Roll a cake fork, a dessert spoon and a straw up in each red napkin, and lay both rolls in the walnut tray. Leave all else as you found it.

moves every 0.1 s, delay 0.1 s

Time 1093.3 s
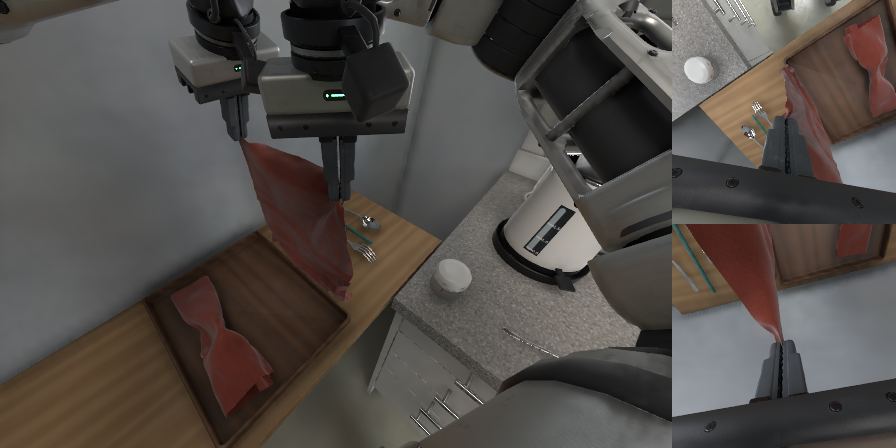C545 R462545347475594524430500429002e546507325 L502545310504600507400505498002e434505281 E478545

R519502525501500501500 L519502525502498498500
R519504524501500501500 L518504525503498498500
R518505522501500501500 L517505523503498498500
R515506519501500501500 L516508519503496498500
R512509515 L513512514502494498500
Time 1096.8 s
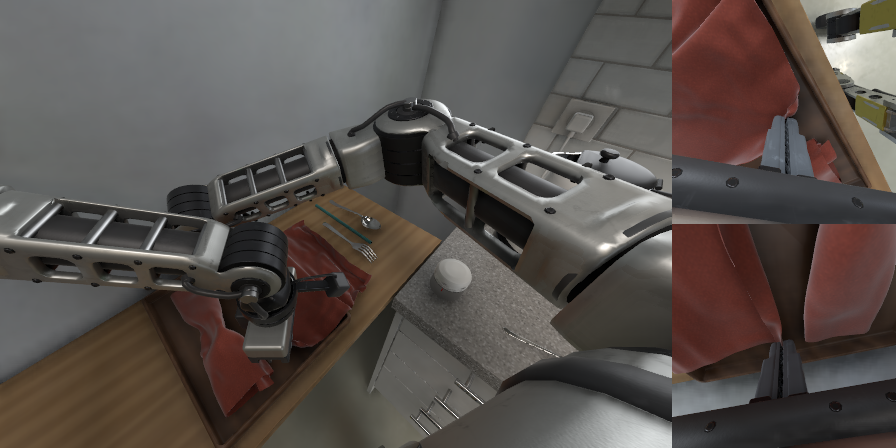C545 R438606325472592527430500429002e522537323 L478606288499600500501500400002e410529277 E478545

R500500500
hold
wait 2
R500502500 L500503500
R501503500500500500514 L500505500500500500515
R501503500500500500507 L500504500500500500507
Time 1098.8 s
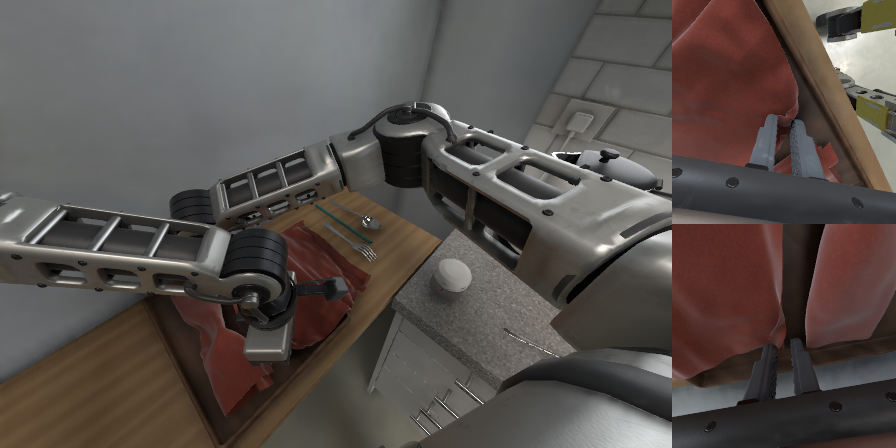C545 R438605325472592527430500429016e522536323 L478606288499600500501500400016e410529277 E478545

R506476496499500498500 L498484498
R512477501497500497500 L496482497500500500500
R519481507495500496500 L495482497
R527484515495500495500 L492482495
R533485520495500495500 L488482494
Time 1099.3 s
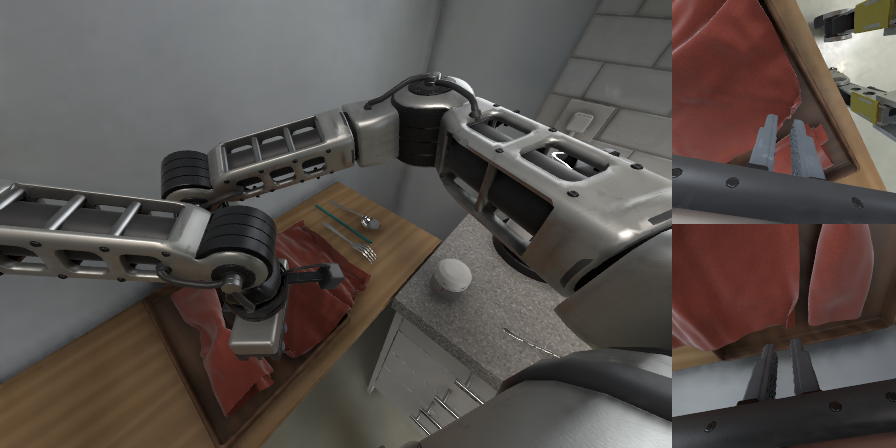C545 R445594326477595522430500429016e530530326 L476597287500600500501500400016e406524275 E478545

R537488524495500495500 L483484492
R539492525495500495500 L481485492
R538496523496500495500 L480488491
R535499521497500496500 L479490491
R534500521497500497500 L480493491
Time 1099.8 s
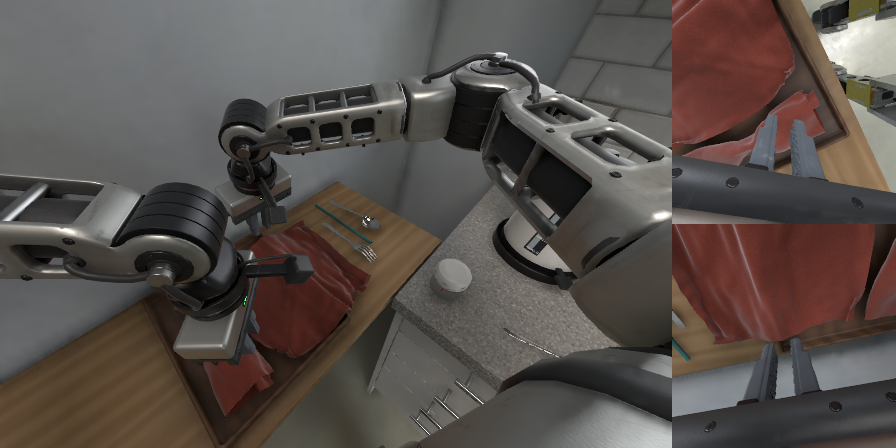C545 R465589339485598514430500429016e546527328 L466589283500600500501500400016e396519266 E478545

R534500521497500497500e525497500 L481495491e483494482
R534501521497500497500 L481496491
R533501520498500497500 L480496491
R534502520498500497500 L480497492
R535502520497500497500 L481498493
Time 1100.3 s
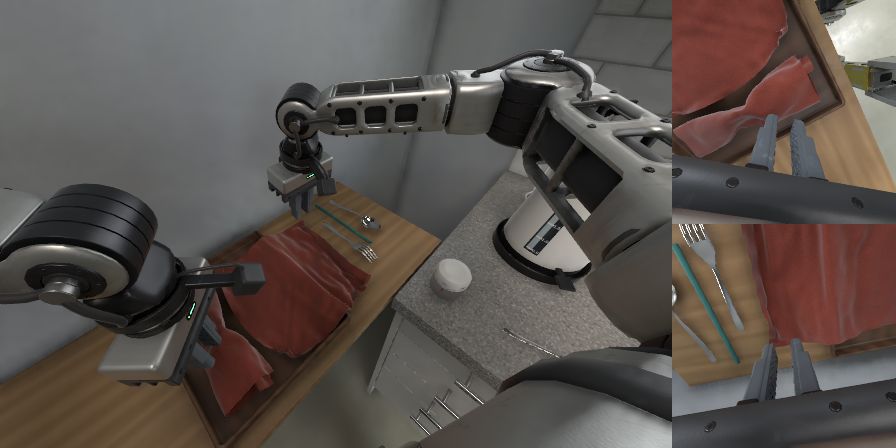C545 R484589350490599510430500428016e560527328 L455587278500600500501500400016e387518255 E478545

R535502521497501497500 L480498492
R533503521497501497500 L479498492
R531504519497500497500 L478499492
R529506517498500497504 L478499492
R526512517498500497500 L479499492
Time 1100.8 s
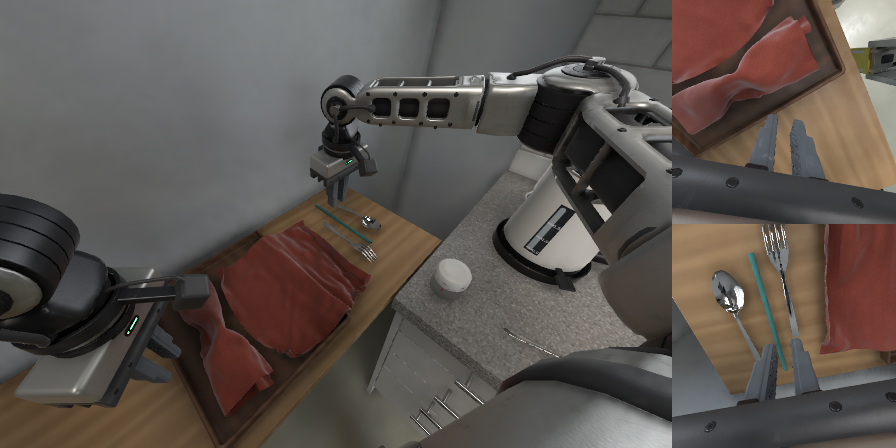C545 R502591361495600504430500429016e569529326 L444586273500600500501500400016e379519241 E478545

R522518516497500497500 L481499493
R516518512498500497500 L485500495
R510513507499500498500 L490500496
R505507503 L496500497
hold
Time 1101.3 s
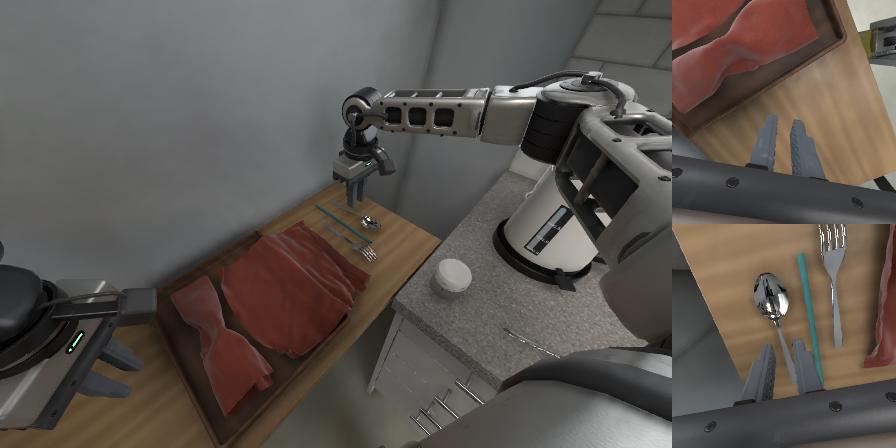C545 R511599367500600500430500429020e569532326 L436585270500600500501500400016e375521232 E478545

R500500500500500500503
hold
R500499500500500500497
hold
hold
